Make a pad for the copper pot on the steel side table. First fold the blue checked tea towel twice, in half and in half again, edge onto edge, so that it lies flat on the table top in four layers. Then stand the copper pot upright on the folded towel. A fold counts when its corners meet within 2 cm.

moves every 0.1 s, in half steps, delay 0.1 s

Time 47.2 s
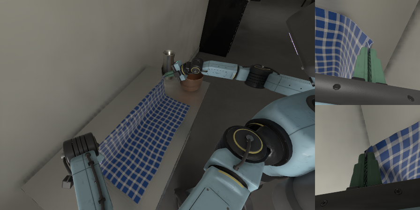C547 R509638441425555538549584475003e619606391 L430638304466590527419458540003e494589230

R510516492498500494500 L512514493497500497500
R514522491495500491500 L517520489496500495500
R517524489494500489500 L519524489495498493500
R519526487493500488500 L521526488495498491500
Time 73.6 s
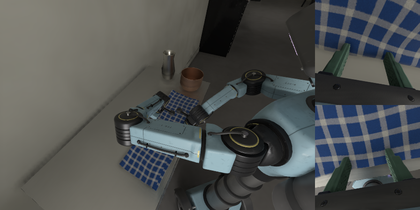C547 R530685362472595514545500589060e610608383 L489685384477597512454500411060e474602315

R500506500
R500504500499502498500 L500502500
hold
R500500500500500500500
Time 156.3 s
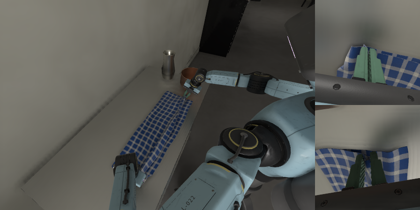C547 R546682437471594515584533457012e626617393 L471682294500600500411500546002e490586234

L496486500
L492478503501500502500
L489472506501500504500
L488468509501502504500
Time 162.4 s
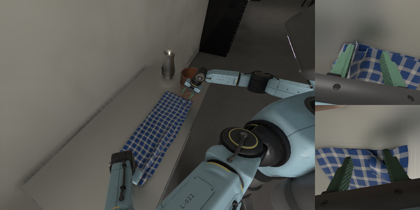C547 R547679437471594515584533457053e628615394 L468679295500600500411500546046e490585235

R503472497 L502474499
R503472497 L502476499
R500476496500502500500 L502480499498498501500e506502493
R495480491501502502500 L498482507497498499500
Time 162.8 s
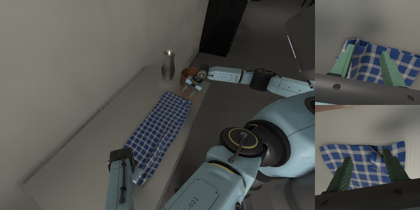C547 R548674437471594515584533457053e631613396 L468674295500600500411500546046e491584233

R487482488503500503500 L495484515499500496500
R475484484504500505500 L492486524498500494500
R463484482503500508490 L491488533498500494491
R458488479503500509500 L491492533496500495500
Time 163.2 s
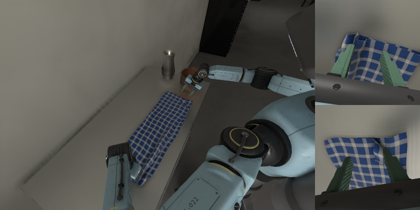C547 R544670433468593517583536457052e630612396 L467670299503600498411503545046e488585236

R458492477505500509486 L492494531495500493487
R459502477505500507500 L496500529497500492500
R459510477502500506489 L498508529498500494491
R461518476501500504500 L500516528496500495500
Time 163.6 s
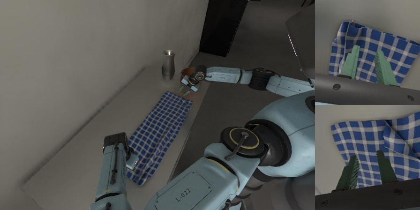C547 R535669429463591520580542458025e625613393 L465670306508600496411509545021e483587243

R462522473503500503490 L500520528496500495491
R466524472503500503500 L498524524498500494500e481516530
R471524474501500504490 L498528518499500496491
R479526482 L500526513499500498500
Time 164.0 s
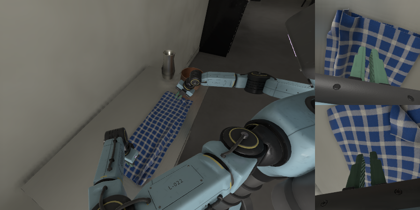C547 R527674423460589521579545459004e619616389 L465674311512599494412513545002e478589250

R485524488 L504524511
R491526493 L503524508
R493524494 L504524505
R496522495 L503522503
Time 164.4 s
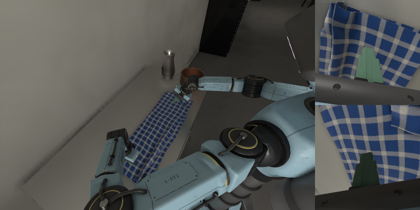C547 R524679420460589521579545459000e615618385 L466680313512599493412514545000e476590254

R497518497 L503520501
R499512498 L500514500
R500508500 L499510498
hold
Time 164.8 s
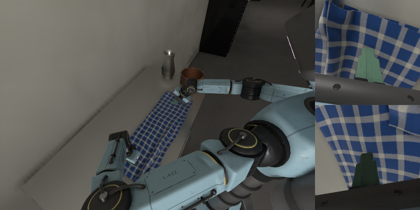C547 R523683420460589521579545459000e614619384 L466684314512599493412514545000e476590255

hold
hold
R503502501 L500504500
R503506501501498502500 L498508501
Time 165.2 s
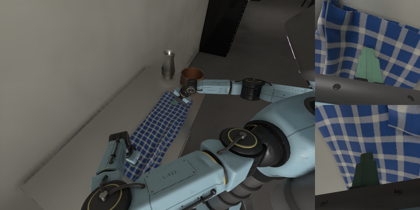C547 R523683420460589521579545459000e614619384 L466684313512599494412514545000e476590256

R503510501 L500510500
R502510499 L501512502
R502510499 L501512502
R500508500 L500508500
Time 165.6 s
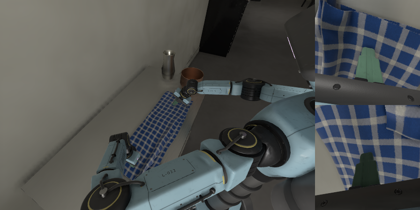C547 R524685420459589521579546460000e615620384 L466687314512599493412514545000e475591257

R500504500 L499504498
hold
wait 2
R500502500
R500504500 L500502500
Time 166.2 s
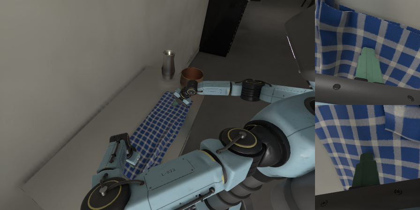C547 R524686420459589521579546460000e615620383 L466687314512599493412514545000e475591257

hold
R500504500 L500504500
R500504500
R500504500 L500504500
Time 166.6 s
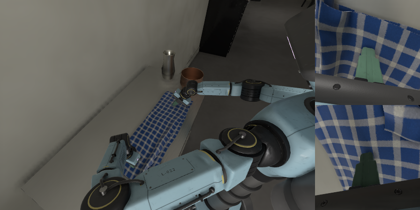C547 R524687420459589521579546460000e615621383 L466688314512599493412514545000e475591257

R500504500
R500504500
R502504499 L502502499
R506506498 L506504498499502498500
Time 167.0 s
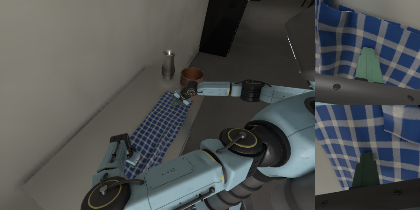C547 R524687420459589521579546460000e615621383 L466688314512599494412514545000e475591257

R511504494 L509504497
R516504492 L516502492
R522504490 L521502488
R526504488 L525504487
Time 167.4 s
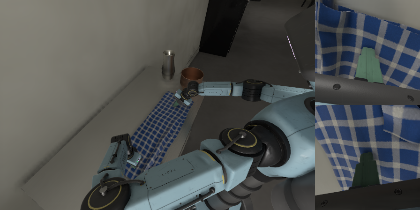C547 R526687419459588521579547460000e620622386 L468688312512599493412514546000e475590256

R527504488 L527504486
R529504485 L529502485
R529504485 L528502483
R529504485 L529504485
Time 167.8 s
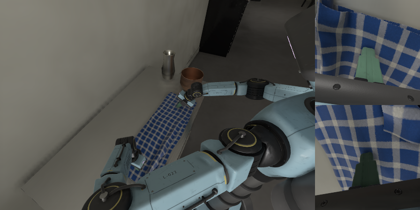C547 R532687416459588521579547460000e627623390 L474688310512599493412514546000e477589253

R529504485 L529504485
R529504487 L529502485
R529506485 L528502483
R529506485 L528504483
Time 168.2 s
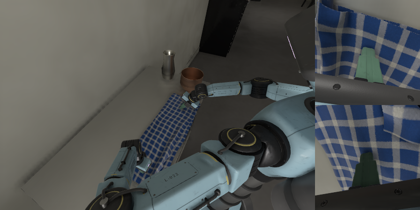C547 R538687413458588521579547460000e634624393 L480688307512599493412514546000e478588251

R529504485 L529504485
R529506487 L529502485
R527506486 L529502485
R529506485 L527504486
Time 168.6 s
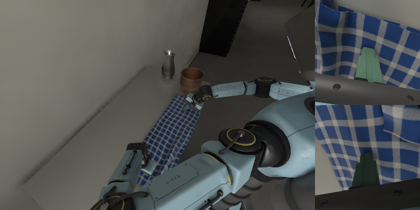C547 R543687410458588521579547460000e640625395 L486688304512599493412514546000e479587248

R529506485 L527502486
R529506485 L529502485
R529504485 L529504485
R529506485 L527502486
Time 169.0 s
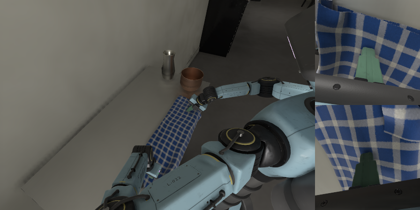C547 R549687407458588521579547460000e646626397 L491688301512599493412514546000e481586247

R529506485 L527502486
R529504485 L527502486
R527504488 L527502486
R524506489 L523502487
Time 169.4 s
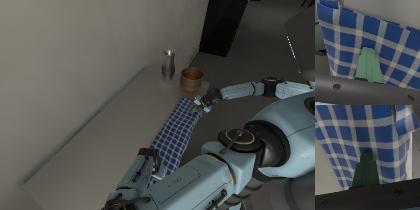C547 R555687404458588521579547460000e652626397 L497688298512599493412514546000e482585245

R520506491 L517502489
R514504493 L512502493
R509504495
hold
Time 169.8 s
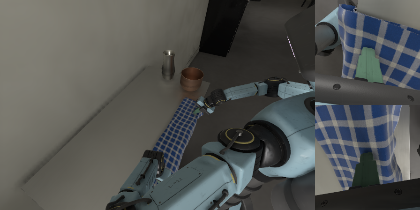C547 R558687402459588521579547460000e654627398 L501688296513599493412514546000e482584245

hold
hold
hold
hold
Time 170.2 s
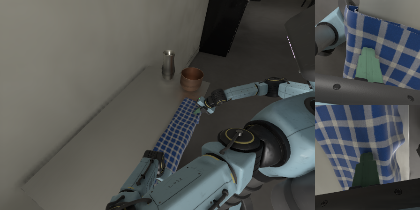C547 R558687402459588521579547460000e655627398 L501688296513599493412514546000e482584245

hold
hold
hold
hold
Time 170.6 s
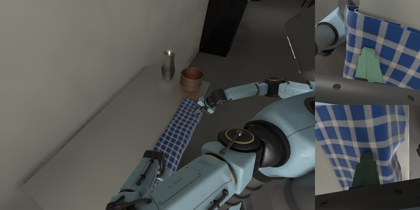C547 R558687402459588521579547460000e655627398 L501688296513599493412514546000e482584245

hold
hold
hold
hold
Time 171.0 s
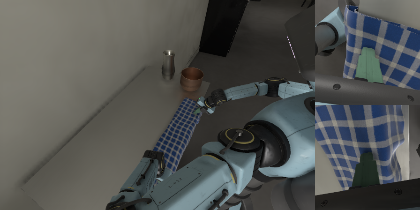C547 R558687402459588521579547460000e655627398 L501688296513599493412514546000e482584245

hold
hold
hold
hold
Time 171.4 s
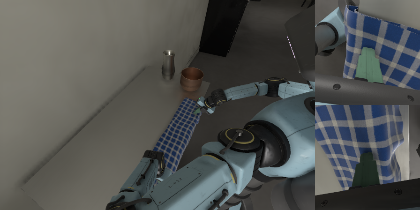C547 R558687402459588521579547460000e655627398 L501688296513599493412514546000e482584245

hold
hold
hold
hold
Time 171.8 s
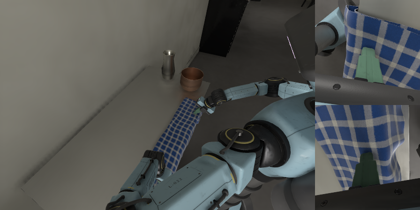C547 R558687402459588521579547460000e655627398 L501688296513599493412514546000e482584245

hold
R498504501 L496504501
R496504501 L492502503
R491504505 L486502507
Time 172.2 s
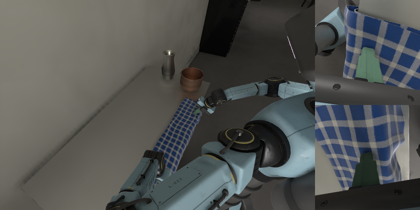C547 R558687402459589521579546460000e654627398 L500688296513599493412514546000e482584245

R486504507 L480502509
R484504508 L477502513
R484502508 L477502513
R483502511 L475502513
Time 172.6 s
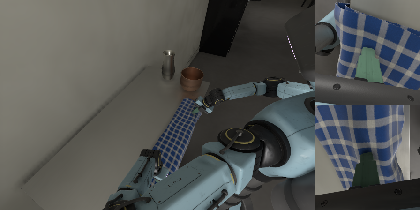C547 R555687404459589521579546460000e651626397 L496688298513599493412515545000e481585246

R480504509 L475502513
R482502509 L475502513
R484502508 L475502513
R483502511 L475502513
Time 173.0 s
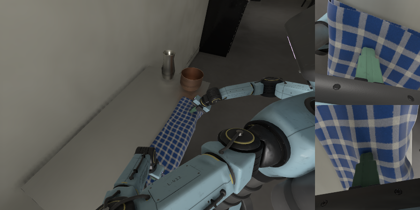C547 R552687405459589521579546460000e648626397 L492688300513599493412515546000e480585248

R483502511 L475502513
R483502511 L475502513
R482502509 L475502513
R482502509 L475502513
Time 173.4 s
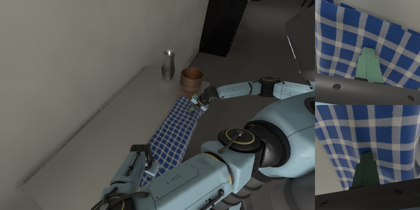C547 R548687407459589521579546460000e644625396 L487688303513599493412515546000e479586249

R482502509 L475502513
R482502509 L476502515
R482502509 L476502515
R482502509 L477502513
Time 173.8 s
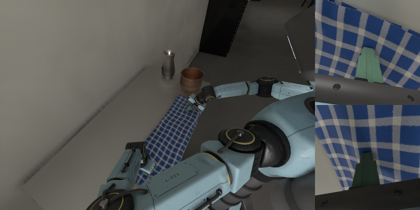C547 R545687409459589521579546460000e640625395 L482688306513599493412515546000e478587251

R484502508 L478502510
R489504506 L482502509
R493502505 L489502506
R494502502 L495502504
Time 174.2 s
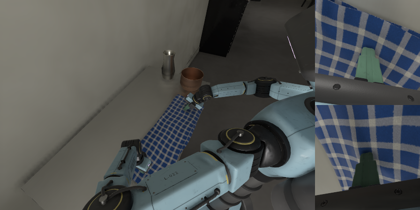C547 R542687411459589521579546460000e638625395 L478688308513599493412515546000e477588253

hold
hold
hold
R502504499
R504504499
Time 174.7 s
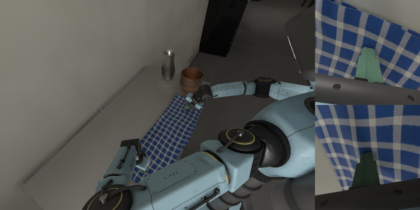C547 R542687411459589521579546460000e638625394 L478688308513599493412514546000e477588253

R508502497
R508504497
R507504495
R507504495
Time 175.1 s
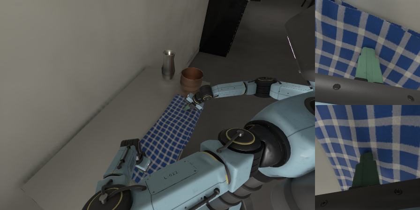C547 R543687410459589521579547460000e639625395 L478688308513599493412514546000e477588253

R508504497
R504504499
hold
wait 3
R502492499
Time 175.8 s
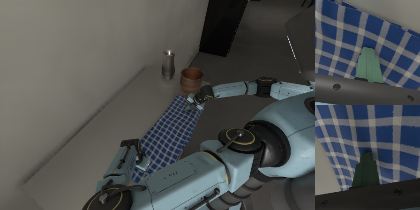C547 R544687410459589521579547460000e640625395 L478688308513599493412514546000e477588253

R504484500
R506470500
R508462499499500503516
R511456500
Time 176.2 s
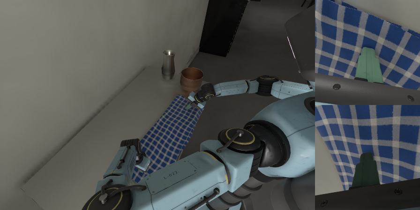C547 R545681410458588521579547460000e642622397 L478688308513599493412514546000e477588253

R516456503501500504538
R518458502502500506500
R521464505505500507529
R518476504504500505500
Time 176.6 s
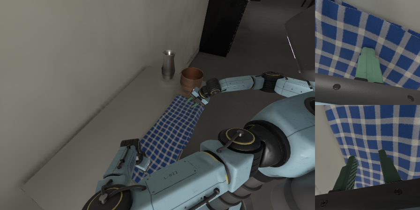C547 R549672410455586523577551461052e648619400 L478688308513599493412514546000e477588253

R512486504502500506500
R505494502
R502498499
hold
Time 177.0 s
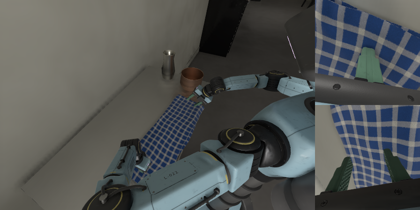C547 R551670410453585523575553461055e651619401 L478688308513599493412514546000e477588253

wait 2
R499502496498500501500
R494506485491502505500
R489512470481504513500
R483516455471506519500e514524493
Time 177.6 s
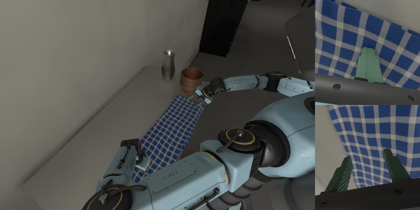C547 R550671407449584518572553456055e652621400 L478688308513599493412514546000e477588253

R481516443460510525500e520528491
R477512432450514531500e526538484
R477504425441520537500e531546480
R477494425432524542500e535550474
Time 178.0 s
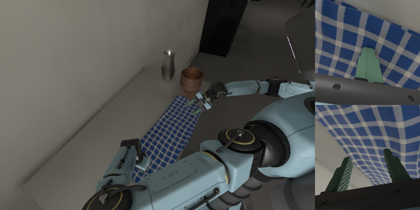C547 R545674393432573496554547431055e657629397 L478688308513599493412514546000e477588253

R480482428424528543500e540554468
R485470442419534545500e542556463
R493462458414538544500e547556459
R503458480410542546500e547552455
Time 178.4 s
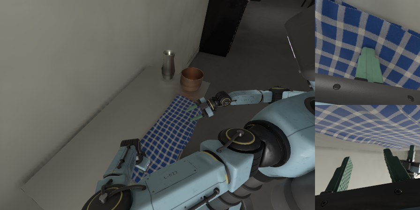C547 R542668380410539482523508403055e666641389 L478688308513599493412514546000e477588253

R516458503408546545500e550550452
R531464525409548542500e552546449
R545476541411550541500e551540447
R557490556414552538500e548534446
